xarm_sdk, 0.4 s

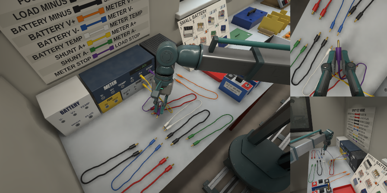R 621 -489 163, 31 20 -93, 55 -83 0, 11. Base. Camera 850 -234 700, -33 -51 -80, -79 61 -6
arm.set_servo_cartesian([621.2, -489.0, 162.8, 180.0, -21.8, 33.4])
arm.set_gripper_position(96)
base.move(0.0, 0.0, 0.0)

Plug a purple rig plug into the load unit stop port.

arm.set_servo_cartesian([580.9, -483.9, 238.4, 179.7, -22.0, 11.5])
arm.set_gripper_position(0)
